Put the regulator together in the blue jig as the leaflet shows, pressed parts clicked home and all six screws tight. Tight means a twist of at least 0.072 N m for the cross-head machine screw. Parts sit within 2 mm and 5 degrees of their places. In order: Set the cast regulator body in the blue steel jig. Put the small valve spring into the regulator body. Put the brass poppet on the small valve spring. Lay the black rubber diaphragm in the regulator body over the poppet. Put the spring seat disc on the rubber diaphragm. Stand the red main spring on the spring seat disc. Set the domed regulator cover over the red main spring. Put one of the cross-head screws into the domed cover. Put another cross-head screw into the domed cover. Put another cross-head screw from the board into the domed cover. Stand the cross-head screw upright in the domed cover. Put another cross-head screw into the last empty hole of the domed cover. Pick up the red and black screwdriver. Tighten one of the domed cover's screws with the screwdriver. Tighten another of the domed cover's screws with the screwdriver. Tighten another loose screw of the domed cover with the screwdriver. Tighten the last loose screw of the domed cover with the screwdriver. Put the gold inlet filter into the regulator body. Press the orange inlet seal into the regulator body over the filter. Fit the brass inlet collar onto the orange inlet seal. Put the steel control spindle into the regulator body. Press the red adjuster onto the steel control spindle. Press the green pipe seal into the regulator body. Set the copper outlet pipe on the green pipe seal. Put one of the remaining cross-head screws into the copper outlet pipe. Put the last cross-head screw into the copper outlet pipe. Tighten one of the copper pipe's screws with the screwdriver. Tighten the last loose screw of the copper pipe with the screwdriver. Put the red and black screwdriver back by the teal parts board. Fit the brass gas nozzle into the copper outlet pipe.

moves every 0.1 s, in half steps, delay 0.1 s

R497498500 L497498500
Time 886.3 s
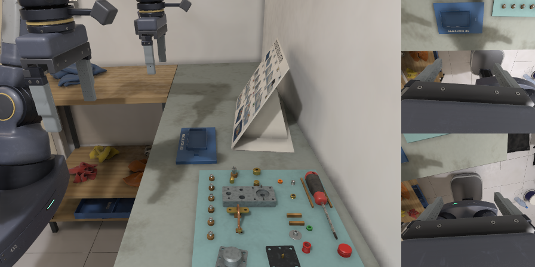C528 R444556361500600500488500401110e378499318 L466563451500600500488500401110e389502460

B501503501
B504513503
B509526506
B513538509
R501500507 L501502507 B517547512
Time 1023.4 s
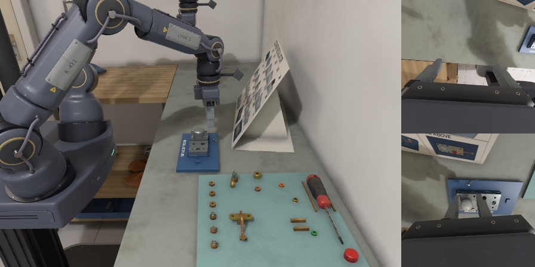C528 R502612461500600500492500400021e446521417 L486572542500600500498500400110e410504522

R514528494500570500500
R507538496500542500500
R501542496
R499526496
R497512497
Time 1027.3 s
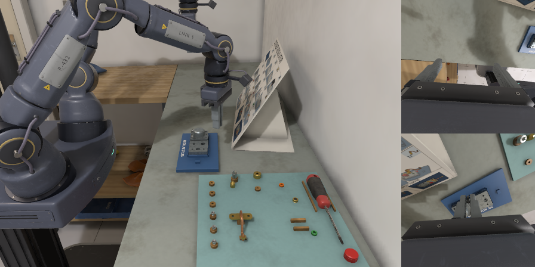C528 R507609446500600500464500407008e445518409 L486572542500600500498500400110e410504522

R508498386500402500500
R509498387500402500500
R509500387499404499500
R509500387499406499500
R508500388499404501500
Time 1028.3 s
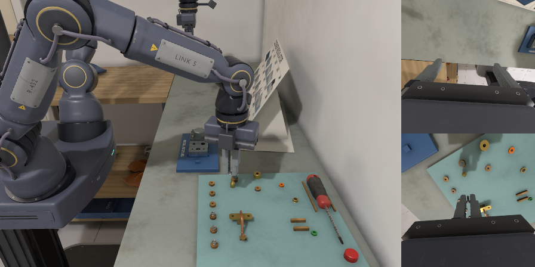C528 R512614393500600500594500466008e446519371 L486572542500600500498500400110e410504522

R497560500
R497528500
hold
hold
hold
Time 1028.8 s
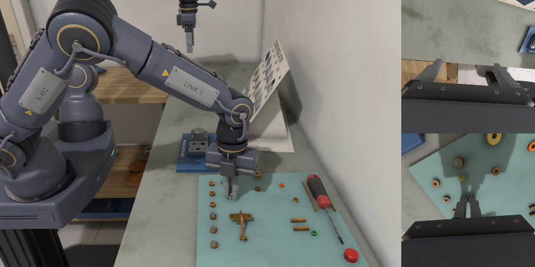C528 R512628392500600500594500467008e452524371 L486572542500600500498500400110e410504522

hold
hold
hold
R499498501
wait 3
R497504497
R497508497
R496508499
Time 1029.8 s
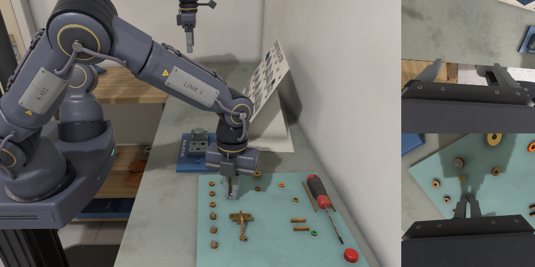C528 R512629392500600500594500467008e452524371 L486572542500600500498500400110e410504522

R497504500
hold
R499500499501500499510
hold
hold
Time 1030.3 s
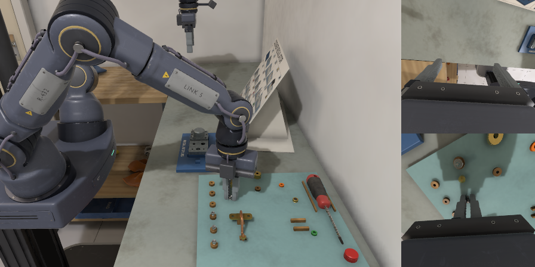C528 R512629392500600500594500467008e452524371 L486572542500600500498500400110e410504522

hold
hold
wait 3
R497496500
R497486500
R499474499
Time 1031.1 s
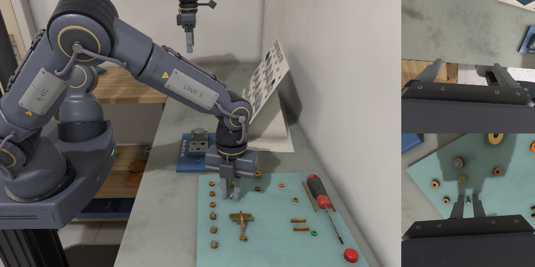C528 R512629392500600500594500467018e452524371 L486572542500600500498500400110e410504522

R499460499
R500450500
R497454500
R499468499
R499486499
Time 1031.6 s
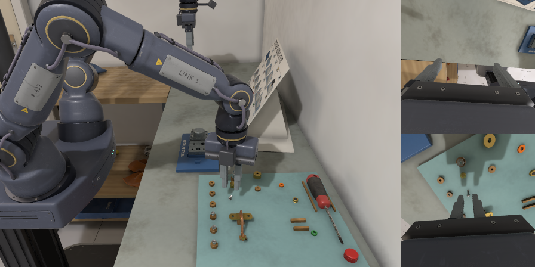C528 R512620392500600501594500467018e448520370 L486572542500600500498500400110e410504522

R500494500
hold
hold
hold
R496498499501512501500
R496498499506530503500
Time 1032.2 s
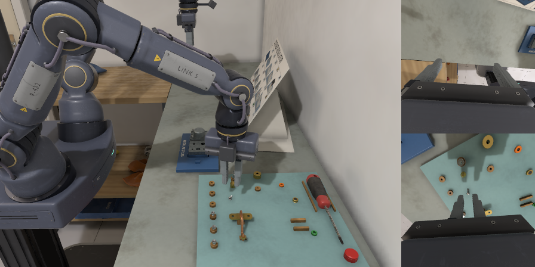C528 R512618392500600501594500467018e447520370 L486572542500600500498500400110e410504522

R497498500511552506500
R497498500516570507500
R496498499518586510500
R496498499520592511500
R497498500521592510500
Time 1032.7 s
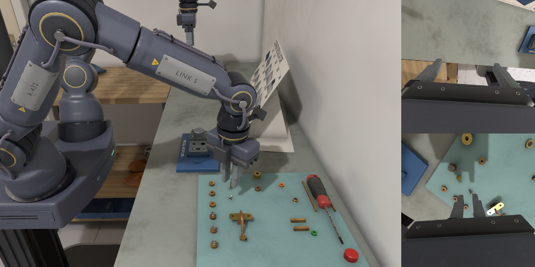C528 R511618392498599511567510427018e447520369 L486572542500600500498500400110e410504522

R500498500520592509500
R500498500520592511500
R500496500520592511500
R499498499521590519500
R497498497522586526500
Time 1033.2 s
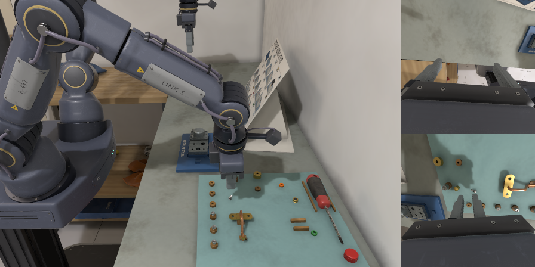C528 R512618392505596529490529405018e444518367 L486572542500600500498500400110e410504522

R496498499527586533500
R496496499527586536500
R497496500527584538500
R497498500528582540500
R497498500529584538500
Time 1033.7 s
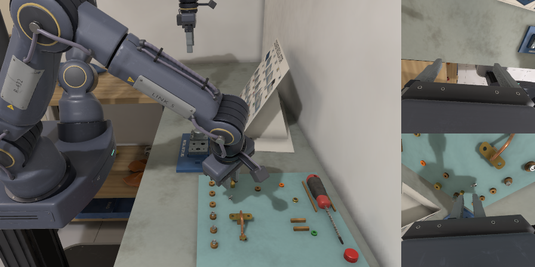C528 R511617392507589544421532447018e444518366 L486572542500600500498500400110e410504522

R499498499528582537500
R500498500528580537500
R501504499525572534500
R500516497517548523500
R499526499507522510500
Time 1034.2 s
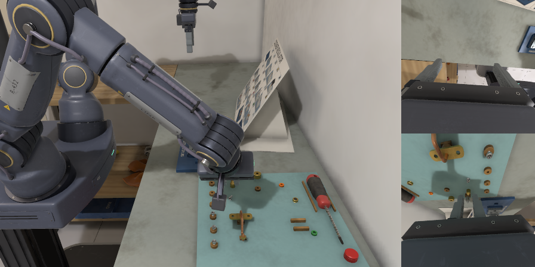C528 R512618392515580558402505519018e444519364 L486572542500600500498500400110e410504522

R497522500
hold
hold
hold
hold
R500512500
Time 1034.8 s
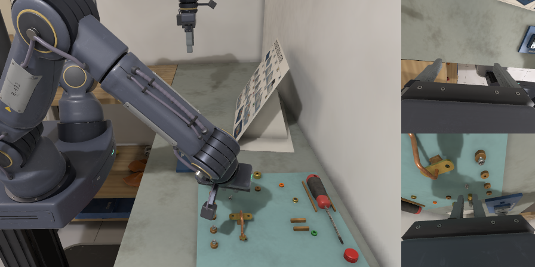C528 R511621392517579559404500529018e445520364 L486572542500600500498500400110e410504522

R501524499
R499532499
R499526499500500500494
R497514500
R499506499
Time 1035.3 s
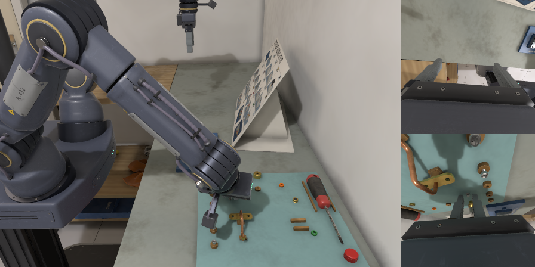C528 R512627392517579559404500529018e448523363 L486572542500600500498500400110e410504522

R497502500500500500504
hold
hold
R500498500500500500488
hold
hold
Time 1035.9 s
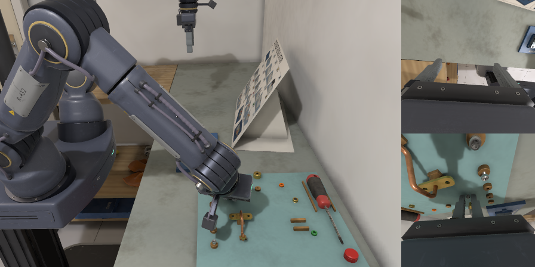C528 R512628392517579559404499529012e449524363 L486572542500600500498500400110e410504522

R497498500
hold
hold
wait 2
R499482499
R497462500499498499500
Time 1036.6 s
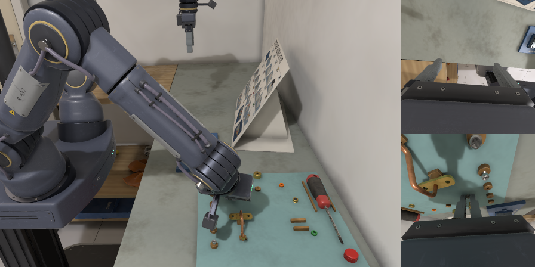C528 R512628392517579559404499529008e448524363 L486572542500600500498500400110e410504522

R496446501486492494500
R493448504472482491500
R493466504451468487500
R493488499432456483500
R494500497422450481500
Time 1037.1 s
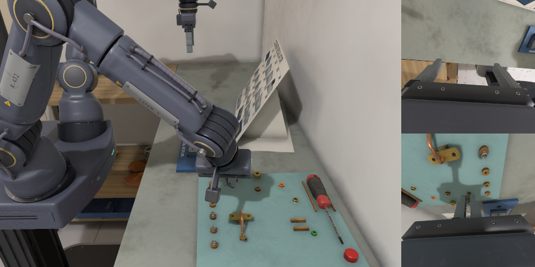C528 R511618392516588545402509516008e442515370 L486572542500600500498500400110e410504522

R497502497421450480500
R499500499421450480500
R499498499424450480500
R500498497422450478500
R501498499424452480500
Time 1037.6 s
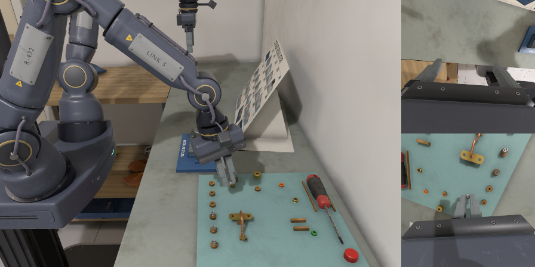C528 R511618392525596489410519461008e437509398 L486572542500600500498500400110e410504522

R503508503431456481500
R501520504445466484500
R499532501466480491500
R497536500
R497526497
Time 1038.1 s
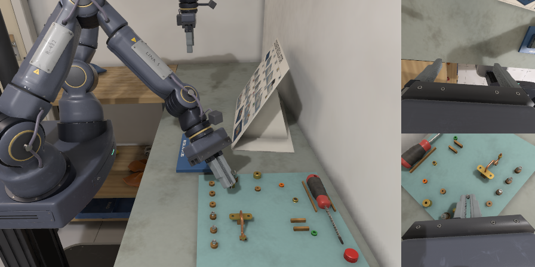C528 R511621393547576455430500428008e431521436 L486572542500600500498500400110e411504522

hold
hold
hold
hold
R499506499
R499510499
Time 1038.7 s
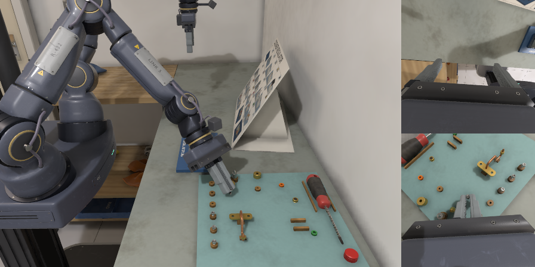C528 R511625393547575454430500428008e432524438 L486572542500600500498500400110e410504522

R499512499
R499510499
R499508499
R499504499
hold
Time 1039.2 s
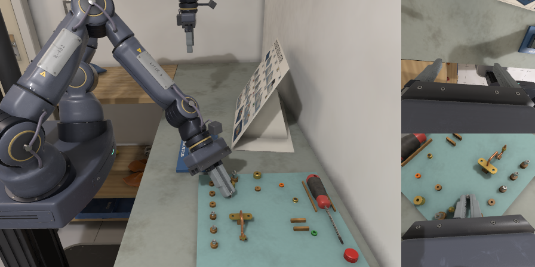C528 R511627393547575454430500428008e433526440 L486572542500600500498500400110e410504522

R497500497501500499515
R497500497500500500509
hold
R499502499500500500500
hold
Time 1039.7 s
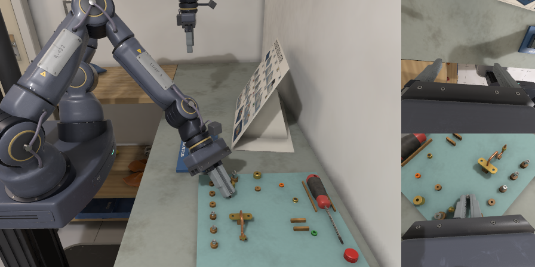C528 R511628393547575454430500428008e433527440 L486572542500600500498500400110e411504522

hold
hold
hold
R499496499
R497488497
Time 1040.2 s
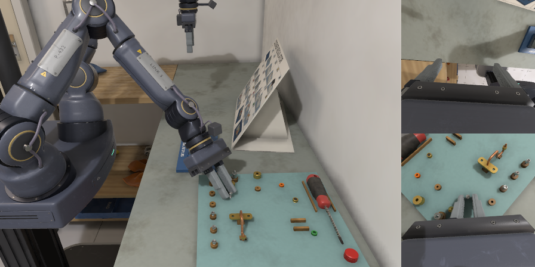C528 R511628393547575454430500428017e433527440 L486572542500600500498500400110e410504522

R497478497
R499466499
R499458499
R499460499
R497470497
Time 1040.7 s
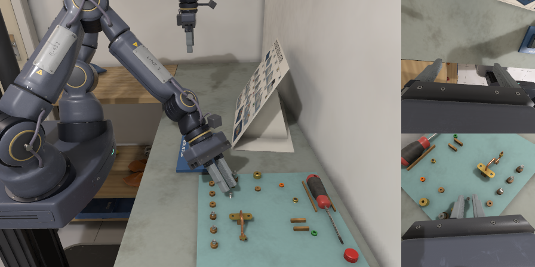C528 R511622393548575454430500428017e431522437 L486572542500600500498500400110e410504522

R499482499
R499492499
hold
hold
hold
hold
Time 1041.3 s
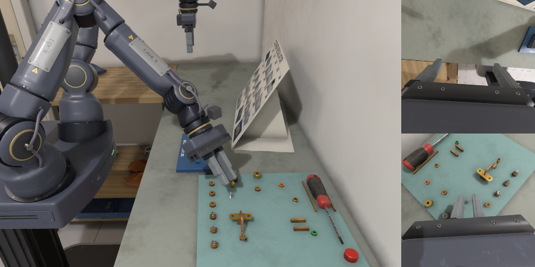C528 R511618393547575454430500428017e429519435 L486572542500600500498500400110e411504522

R499500496
hold
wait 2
R497488500501496501500
R497478500504488507500
R497476506514466520500
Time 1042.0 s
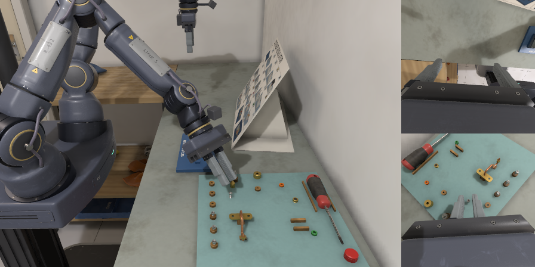C528 R511617393548575455431500428017e429519434 L486572542500600500498500400110e410504522

R494482508522446534505
R497484506524436541500
R500482503519432543500
R503486500515430547500
R503492497508428551497
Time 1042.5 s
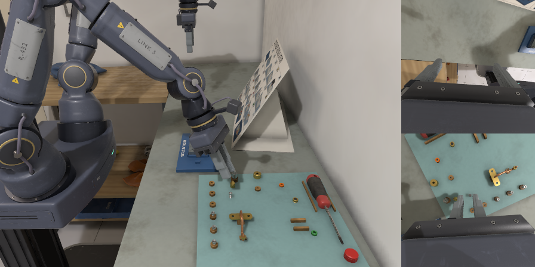C528 R511613394536592487469498405022e432506392 L486572542500600500498500400110e411504522

R504508493504430552500
R504526493500438545500
R501538493500460528507
R500540494500482511500
R499528499
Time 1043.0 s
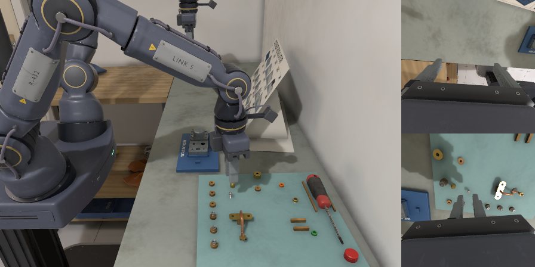C528 R512616393501600500523500403019e446517378 L486572542500600500498500400110e410504522

hold
hold
R499498499
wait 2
R500512500
R501526499
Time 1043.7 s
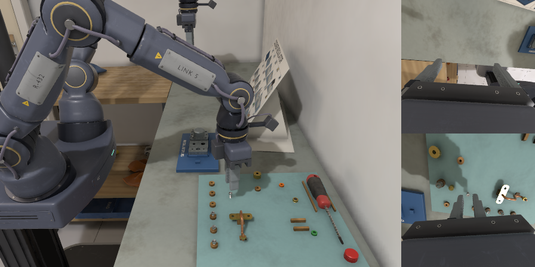C528 R512620393500600500525500403019e448519378 L486572542500600500498500400110e410504522

R501532499
R500528500500500500493
R500516500
R499508499
hold
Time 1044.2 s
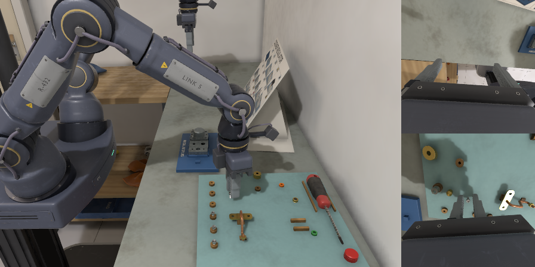C528 R513626393500600500525500403015e451521378 L486572542500600500498500400110e410504522

hold
hold
R497498500500500500488
hold
hold
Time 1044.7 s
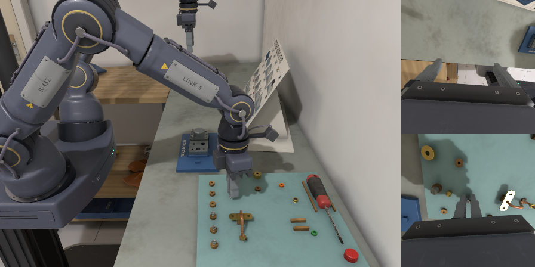C528 R513627393500600500525500403008e451522378 L486572542500600500498500400110e410504522

hold
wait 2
R499480499
R499456501500498500500
R496426513500492500500
R491414531500484500500
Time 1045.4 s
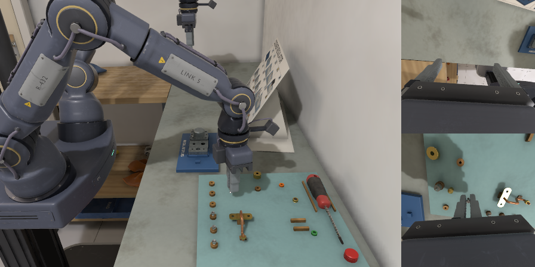C528 R513621393500600500526500403008e450520378 L486572542500600500498500400110e410504522

R485430565500480500500
R479462593500478500500
R476484613500478500500
R474494619500478500500
R474498619500480500500
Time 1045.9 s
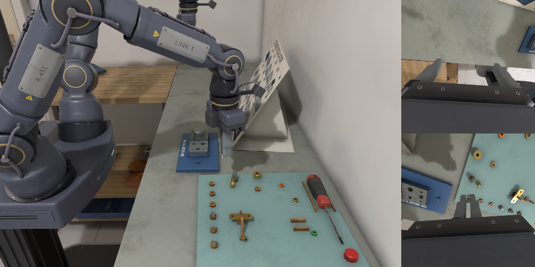C528 R509609414500600500543500410008e445515384 L486572542500600500498500400110e410504522

R475500614500482500500
R475500617500480500500
R475500617500480500500
R475500617500480500500
R476504613503482500500
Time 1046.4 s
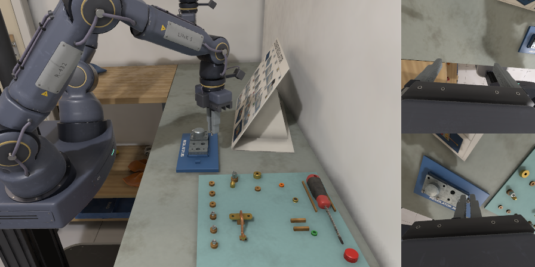C528 R503609444500600499558499419008e447517399 L486572542500600500498500400110e410504522

R476516613503480500500
R478530600501482499500
R484540564
R491542528500496500500
R499526504
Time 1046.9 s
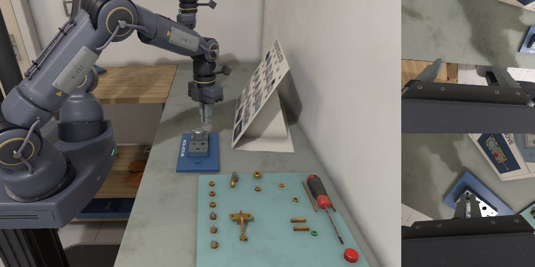C528 R498616468500600499568499427008e450524415 L486572542500600500498500400110e410504522

hold
hold
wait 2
R499502499
R500504500
R500506500
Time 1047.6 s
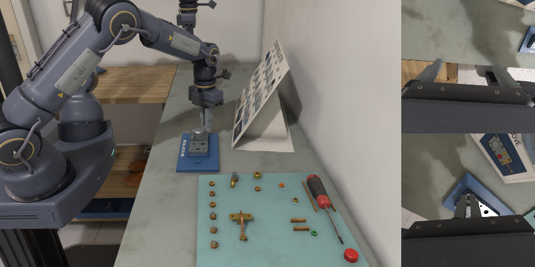C528 R498619468500600499569500427008e451526416 L486572542500600500498500400110e410504522

R499508499501500499500
R497510497
R499508499
R499508499
R499508499
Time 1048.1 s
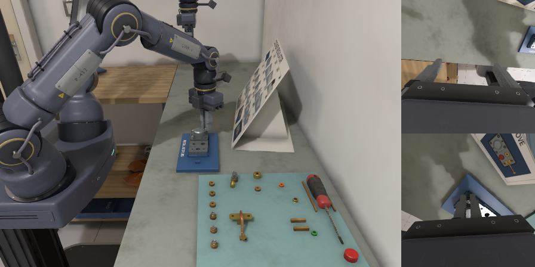C528 R499621468500600500569500427008e451527416 L486572542500600500498500400110e410504522

R497508497
hold
R499498499
hold
hold
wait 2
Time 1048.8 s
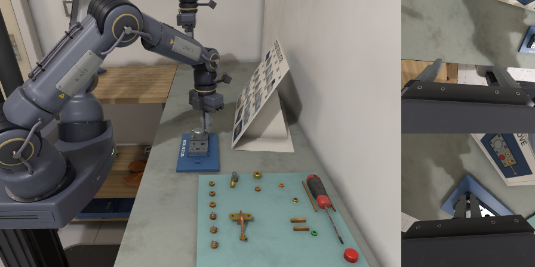C528 R499622468500600500569500427008e452527417 L486572542500600500498500400110e410504522

hold
R497498500500500500514
R497498500500500500508
hold
hold
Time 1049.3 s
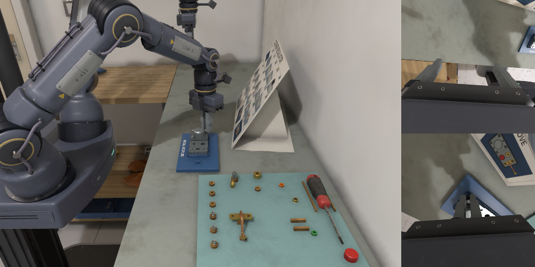C528 R499622468500600499569500427015e452527417 L486572542500600500498500400110e410504522

hold
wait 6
R497498497
hold
hold
R500482497
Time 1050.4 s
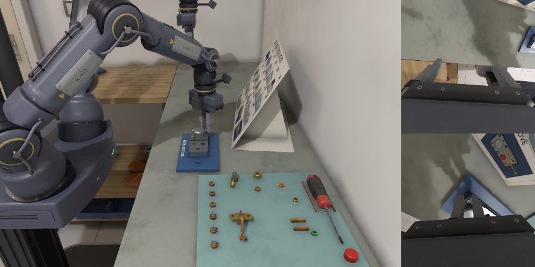C528 R498622468500600499569500427016e452527417 L486572542500600500498500400110e410504522

R499464493500502500503
R499450479500506500500
R499450459500512500500
R502464431500524500500
R501482409500532500500
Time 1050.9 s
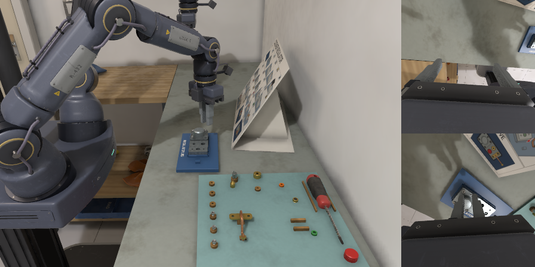C528 R499613463500600499564500423016e449523413 L486572542500600500498500400110e410504522

R501496395500534500500
R501498390500534500500
R501498390500532500500
R501498387500530500500
R501500387500530500500
